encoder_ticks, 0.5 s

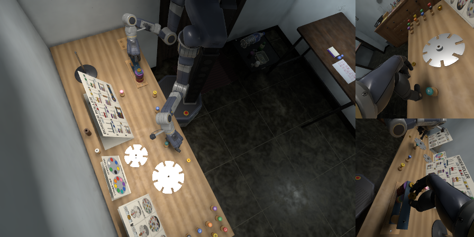R joints -57 34 37 96 17 -113 -67, 362 81 180, 0 -1 -100, -16 99 -1, 16, tips 16 30 125, 25 62 126, 6 61 125, -10 43 56, -22 42 51. L joints 81 23 -16 89 -27 -94 59, 153 651 111, 0 0 -100, 64 -77 0, 28, tips 16 -17 107, 16 -77 108, 6 -43 74, -10 -40 66, -21 -39 59. Torso joints 653. Base. Camera 304 948 1393, -14 -34 -93, -99 6 13
1396,2429,2467,3142,2247,761,1283,16,16,30,125,25,62,126,6,61,125,-10,43,56,-22,42,51,2969,2310,1864,3066,1740,981,2718,28,16,-17,107,16,-77,108,6,-43,74,-10,-40,66,-21,-39,59,653,0,0,2048

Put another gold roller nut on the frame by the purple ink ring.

1623,2466,2150,3002,2450,738,1218,1,19,44,121,22,51,122,6,57,123,-10,43,56,-21,41,51,2970,2311,1864,3066,1741,981,2717,28,16,-17,107,16,-77,107,7,-43,74,-10,-40,66,-21,-39,60,653,0,0,2048
